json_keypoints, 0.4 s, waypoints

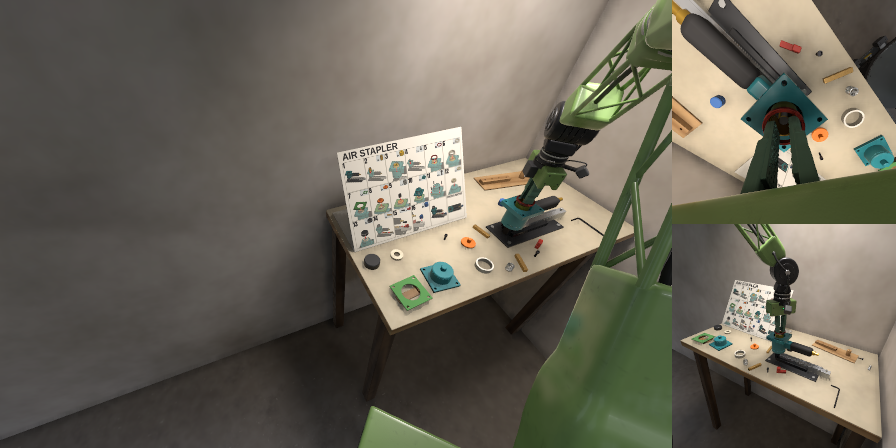R 829 -24 137, 0 0 -100, -97 -25 0, 15. Base. Head 23 45. Camera 15 227 692, 65 28 -71, 40 -92 0
{"arm": {"points": [829.0, -24.3, 256.6, 845.9, -19.7, 136.7, 812.5, -28.4, 136.6]}, "base": [0.0, 0.0, 0.000], "head": [0.407, 0.784]}

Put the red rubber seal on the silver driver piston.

{"arm": {"points": [829.2, -25.3, 251.2, 847.0, -19.5, 131.3, 811.8, -28.7, 131.2]}, "base": [-0.2, 0.3, 0.000]}
